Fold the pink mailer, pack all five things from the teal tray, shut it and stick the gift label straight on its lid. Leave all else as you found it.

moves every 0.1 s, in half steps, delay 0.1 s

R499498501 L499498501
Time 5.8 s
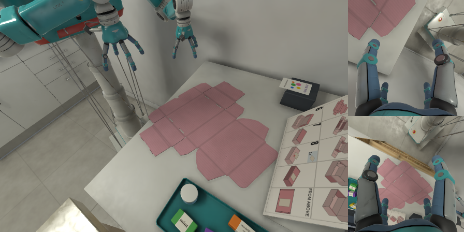C550 R448575385500600500580500560126t500427623i572500623m500572623r428500623e381533359 L503607449500600500421500439126t500573623i573500623m500427623r427500623e480578513

Ri502500499r498500499
Ri509500496r491500496
Ri512500494r488500494
Ri520500488r480500488
hold
Ri512500491r488500491
hold
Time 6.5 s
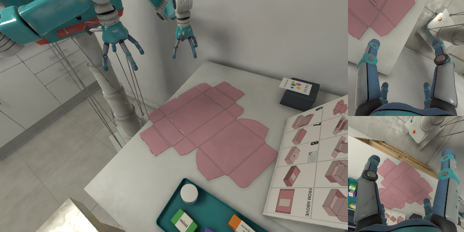C550 R448575385500600500580500560126t500427623i591500613m500572623r409500613e381533359 L503607449500600500421500439126t500573623i573500623m500427623r427500623e480578513

hold
R499496499500502500500t500501500i502500498m500499500r498500498 L497494497499502499500t500499500i499500500m500501500r501500500
R491496484500508497500t500503501m500495502 L481490477495512494500t500497501i495500502m500505502r505500502e516490499
R482496468502516496500t500512504i499500500m500482505r501500500 L467484455492524488500t500489503i484500504m500516504r516500504e531478499
R476496459502520496500t500505500i502500498m500496500r498500498 L461482449491526487500t500495500i496500500m500504500r504500500e538472495
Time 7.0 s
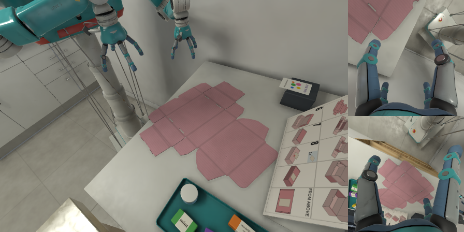C550 R446575381502600500583498555123t500431624i594500611m500567625r406500611e378533357 L500606444504600497415502447124t500569624i568500625m500432625r432500625e483575512

R474496456502522496500t500506499m500496498 L460484450489526488500i499500498m500501498r501500498e540472490
R474498456500524494500t500505498m500497497 L460484453489526488500t500501498i502500497m500498497r498500497e539472486
R472498455500524494500t500504500i503500497m500499500r497500497 L460484453489526488500t500499499i499500498m500501498r501500498e528480477
R472498455502522496500t500513502i501500499m500481502r499500499 L458484451489528488500t500497500i496500500m500504500r504500500e513492469
R474498456502520496500t500502499i503500497m500496499r497500497 L456484448488528487500t500495500i495500500m500505500r505500500
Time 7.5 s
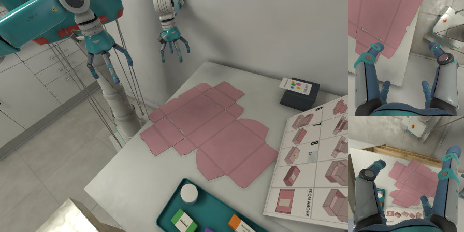C550 R439575369506600501593494536105t500441625i593500612m500559625r407500612e367536350 L489602430514598485405509469115t500565623i563500623m500437623r437500623e491570507

R476496459500520497500t500507498m500494498 L457484447488528487500t500495500i495500500m500505500r505500500
R478496461500520497500t500504498m500496498 L459484446488530487500i495500500m500505500r505500500
R478496458500520494500t500507499m500492499 L461484449488528487500t500498500i495500500m500505500r505500500
R474498454500522494500t500507500 L463484450489526488500t500494500i495500500m500505500r505500500
R472498455502522496500t500508500m500493498 L464484452491526487500i495500500m500505500r505500500
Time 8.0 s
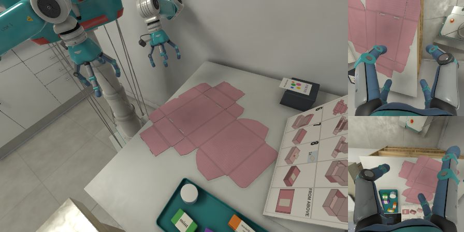C550 R433575357511599500598490517083t500451623i593500612m500547623r407500612e357537346 L479599415520593470402519493101t500558623i556500623m500444623r444500623e490571496

R474498456502522496500t500508499m500492496 L464484452491526487500t500494500i495500500m500505500r505500500
R474496459502522496500t500507497m500495497 L461484449489526488500t500493500i495500500m500505500r505500500e500494459
R475496461500520494500t500507495m500493494 L460484447488528487500t500495500i495500500m500505500r505500500
R476498462500520494500t500509492m500495495 L460484447488530487500t500493500i495500500m500505500r505500500
R478498461502520496500m500492492 L460484447488530487500t500496500i495500500m500505500r505500500
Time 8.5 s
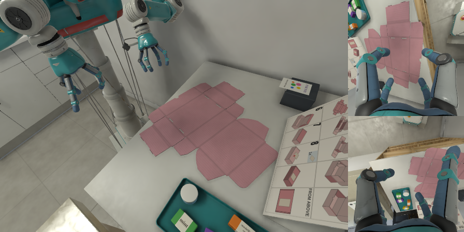C550 R426575345515599498599485497060t500463618i593500612m500536617r407500612e348539343 L468595400522587455406532516085t500549623i549500623m500451623r451500623e490569485

R476498459502520496500t500511493m500494497 L463484450489528485500t500494500i495500500m500505500r505500500
R475496461500520497500t500508499i502500498m500490498r498500498 L468486456491524487500t500500499i495500500m500505500r505500500
R483496475500514497500t500496502i504500497m500498498r496500497 L480492475495514494500t500499500
Rt500499500m500498498 L492496494t500496500i493500500m500507500r507500500
Rt500497497m500499498 L499496501t500489499i486500498m500514498r514500498
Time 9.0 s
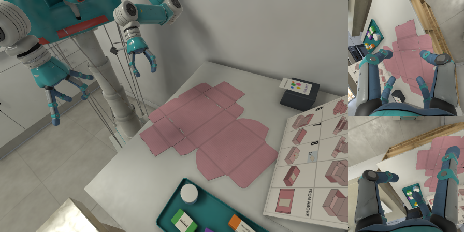C550 R421575337517598497597482483045t500470615i593500612m500528613r407500612e342539342 L462593391520582447413541529076t500545623i544500623m500456623r456500623e488568478

Rt500502496m500498499 Lt500498500i497500500m500503500r503500500
Rt500502498 Lt500502500i504500500m500496500r496500500
Rt500503500
R499494501t500503500 L500494503
R500492503t500502499i501500499m500493497r499500499
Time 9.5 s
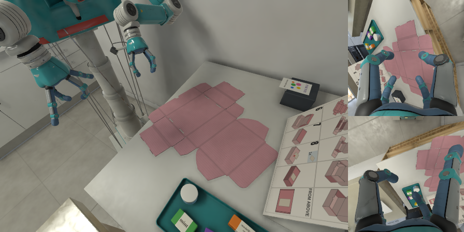C550 R422575337517598497597482484041t500472611i595500610m500527611r405500610e342539342 L462593391520582446413540529072t500543623i542500623m500458623r458500623e488568478

Rt500501500i502500498m500499500r498500498 L500494503
Rm500501500
L499496501
Rm500502501
B505500500
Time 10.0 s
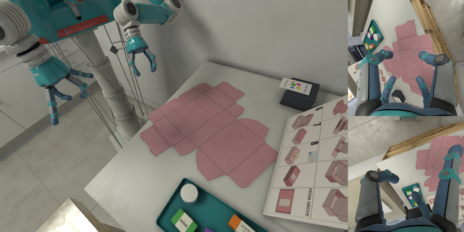C550 R422575337517598497597482484040t500473611i595500610m500526611r405500610e342539341 L462593391520582447413540529073t500543623i543500623m500457623r457500623e488568478

B517500500
B531500500
L505500493500500500500 B539500500
B539500500
R497496503 B530500500
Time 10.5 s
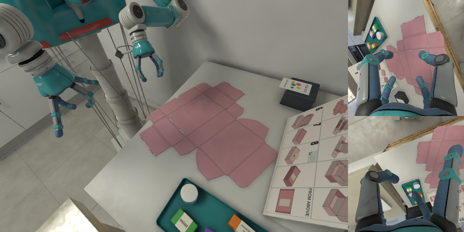C550 R432575324517598497597483483040t500473611i595500610m500526611r405500610e352539329 L472593377520582446413540529073t500543623i543500623m500457623r457500623e498568465

L494494508 B515500501
B510500509
B517500525
B527501544
R513504494 L513504494 B534501557
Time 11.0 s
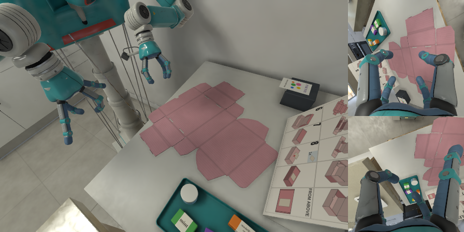C550 R445574320518598498598482490040t500473611i595500610m500526611r405500610e366539319 L482592376524582447412541523073t500543623i543500623m500457623r457500623e504569464

B537501565
R496494504 B538503564
B534506547
B526507530
R497496500 B517508510
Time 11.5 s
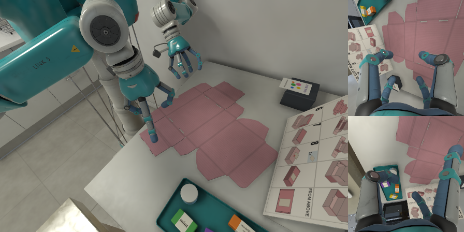C550 R484575321517598502598482513040t500473611i595500610m500526611r405500610e403539303 L507593384535582455409541502073t500543623i543500623m500457623r457500623e506568474

R489494499 L492492500
L489492502
hold
hold
hold
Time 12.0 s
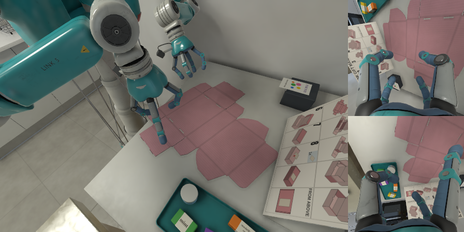C550 R486575319518598502598482512040t500473611i595500610m500526611r405500610e408539300 L509593382535582454409541503073t500543623i543500623m500457623r457500623e509568473

hold
hold
hold
hold
R500498500
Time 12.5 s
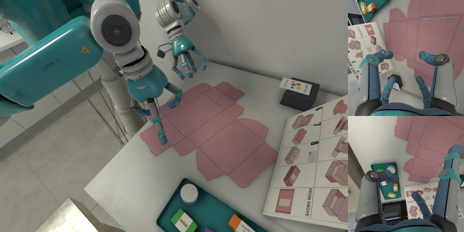C550 R485575319518598502598482512040t500473611i595500610m500526611r405500610e408539300 L508593382535582454409541503073t500543623i543500623m500457623r457500623e509568473

R499500501 L500500500 B500500500
R499506501e501512501 L497506503e483526499
R499518501e501528501 L497518503e469552499
R497530500e500540503 L497530500e465566497
R499542501e500548503 L500542500e465568500
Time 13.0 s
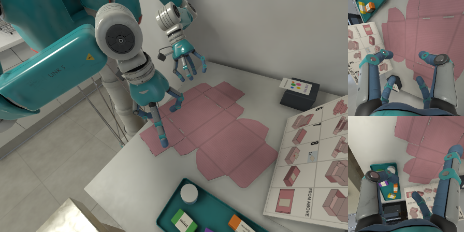C550 R485578319518598502598482512040t500473611i595500610m500526611r405500610e408542301 L508596382535582454409541503073t500543623i543500623m500457623r457500623e506574473

R499552501e498552504 L500550500e463568501
R499546501e499548501 L499546501e470562500
R499538501e500544500 L499540501e479556498
R499534501e500544500 L499536501e480554496
R499536501e500544500 L499536501e480552496
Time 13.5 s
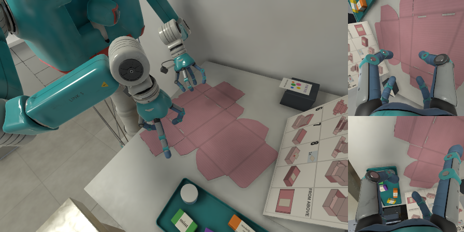C550 R485591319518598502598482512040t500473611i595500610m500526611r405500610e408555301 L509609382535582454409541503073t500543623i543500623m500457623r457500623e497591473

R499536501e500542500 L497536500e480552496
R499536501e500542500 L499536501e482550495
R499536501e501542501 L499536501e483550496
R499536501e501544501 L499536501e480552496
R500536500e501544501 L500536500e478552493
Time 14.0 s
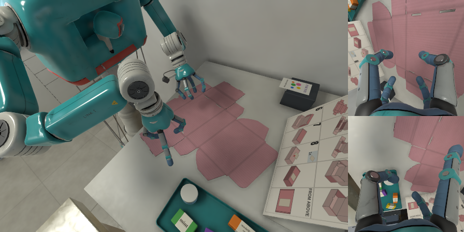C550 R485603319518598502598482512040t500473611i595500610m500526611r405500610e408567301 L508621382535582454409541503073t500543623i543500623m500457623r457500623e492606472

R499538501e500544500 L499538501e475554493
R499536501e500544500 L499536501e473554492
R499526501e503540500 L499526501e474552486
R499512501e503526500 L499512501e474538486
Le479518489
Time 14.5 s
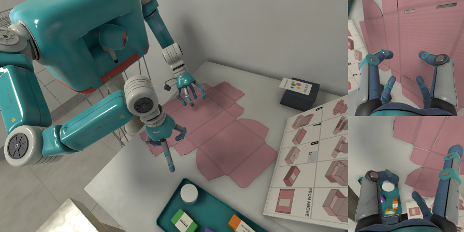C550 R485613319518598502598482512040t500473611i595500610m500526611r405500610e408580301 L508630382535582454409541503073t500543623i543500623m500457623r457500623e484622469

hold
hold
R500498500
hold
L499512499
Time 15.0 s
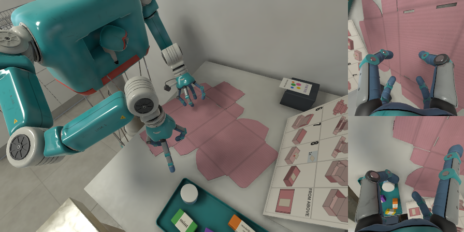C550 R485612319518598502598482512040t500473611i595500610m500526611r405500610e408580302 L508630382535582454409541503073t500543623i543500623m500457623r457500623e483622468

L496538496
L495546494
L497524497
L497504500
L499498501
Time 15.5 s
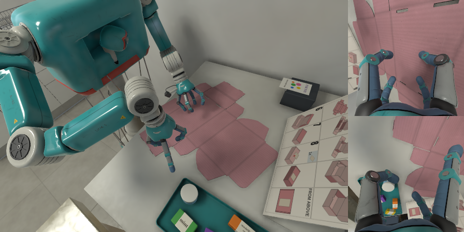C550 R485612319518598502598482512040t500473611i595500610m500526611r405500610e408580302 L508638381535582454409541503073t500543623i543500623m500457623r457500623e480624470

hold
L499498501
L499502501
L499504499
L499506499
L499504501
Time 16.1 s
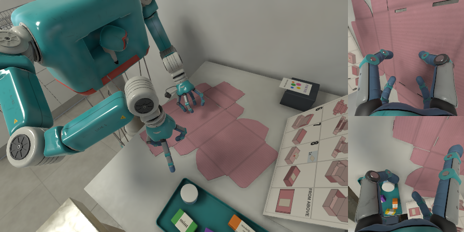C550 R485612319518598502598482512040t500473611i595500610m500526611r405500610e408580302 L508640381535582454409541503073t500543623i543500623m500457623r457500623e480624471

L500504503
L500504503
L499506501
L499506501
L499506501
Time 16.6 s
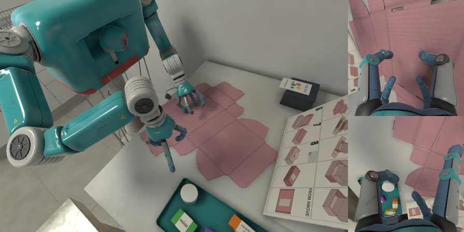C550 R485612319518598502598482512040t500473611i595500610m500526611r405500610e408580302 L508642381535582454409541503073t500543623i543500623m500457623r457500623e479624472

L500508503
L500508503
L501496501
R500498500 L501496501
hold
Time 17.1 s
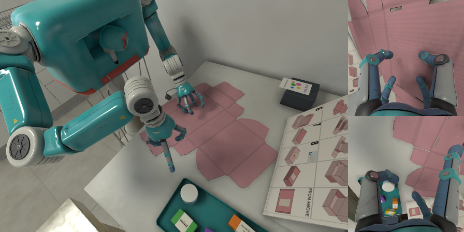C550 R485612319518598502598482512040t500473611i595500610m500526611r405500610e408580302 L508642381535582454409540503072t500543623i543500623m500457623r457500623e479624472

hold
hold
hold
L499500501
L499504501
L500506500
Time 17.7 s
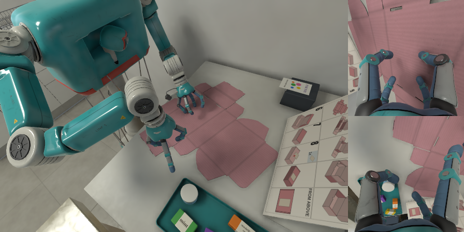C550 R485612319518598502598482512040t500473611i595500610m500526611r405500610e408580302 L508642381535582454409541503072t500542623i543500623m500457623r457500623e479624472

L501506501
L501508501t500503501
Lr499500501
hold
Lt500504501
hold
hold
Lt500505501r498500501
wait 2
R523520498500494500500
R547544498501488499500 Lt500506500
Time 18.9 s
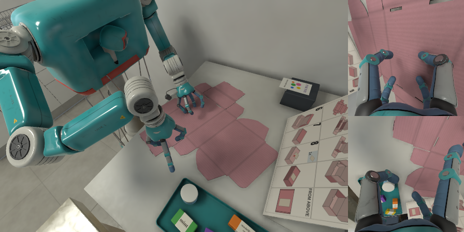C550 R486613319518598502598482512040t500473611i595500610m500526611r405500610e409580302 L508642381535582454409540503071t500542623i543500623m500457623r458500623e479624472

R558556498501486499500
R555554498500486497500 Lr497500500
R554554500500486497500 Lt500506501r497500501
R554554500502486496500 Lr496500501
R554554500503486497500 Lt500507501
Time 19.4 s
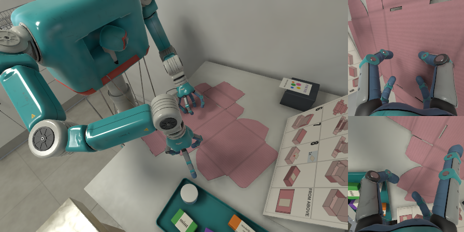C550 R501628319518598506595481525040t500473611i595500610m500526611r405500610e420582311 L508642381535582454409540503072t500542623i543500623m500457623r458500623e479624472

R552552498501488499500
R534556499
R511556498499498499500
R500536497 Lr495500500
hold
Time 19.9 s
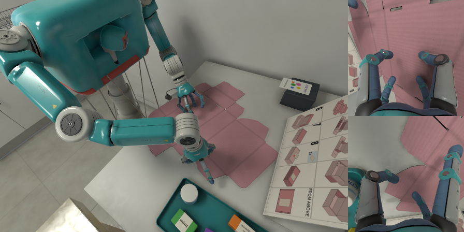C550 R509643318519598508593480532040t500473611i595500610m500526611r405500610e428583319 L508642381535582454409540503072t500542623i543500623m500457623r458500623e479624472

R500498500 Lt500508501
hold
Lr495500500
hold
R501498499 Lr494500500
Lt500509500
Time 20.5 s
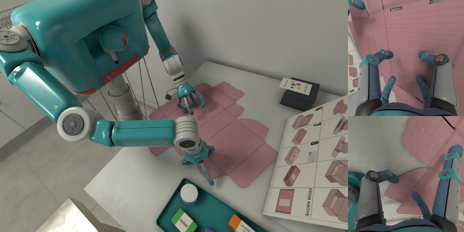C550 R509644318519598508593479532040t500473611i595500610m500526611r405500610e428584320 L508642381534582454408540503072t500542623i543500623m500457623r457500623e479624472

hold
hold
R500498500 Lt500509501r495500501
R500500500
R501504501
R501504501
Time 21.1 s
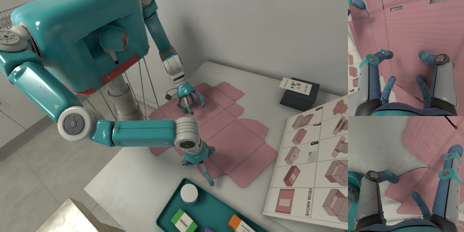C550 R510645318519598508593479532040t500473611i595500610m500526611r405500610e428584320 L508642381535582454409540503072t500543623i543500623m500457623r457500623e479624472

R500504500
R500504500
R500504500 L499508501
R500502500
R500504500 Lr494500501
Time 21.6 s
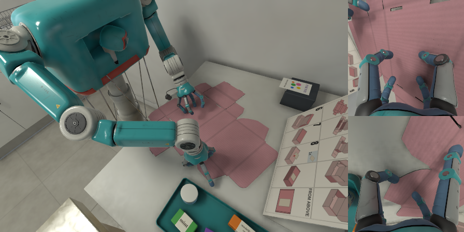C550 R510647318519598508593479532040t500473611i595500610m500526611r405500610e429584321 L508642381535582454409540503072t500543623i543500623m500457623r457500623e479624472

R500504500
R500504500
R499504499
R499504499
R500504500
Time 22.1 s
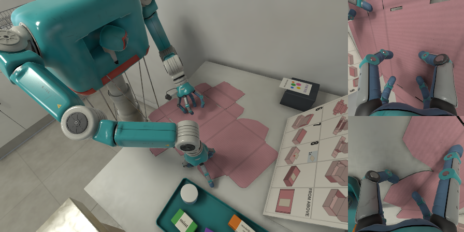C550 R510649318519598508593479532040t500473611i595500610m500526611r405500610e429585322 L508642381535582454409541503072t500543623i543500623m500457623r457500623e479624472

R499504501
R500498500
Lt500509500r494500500
hold
hold
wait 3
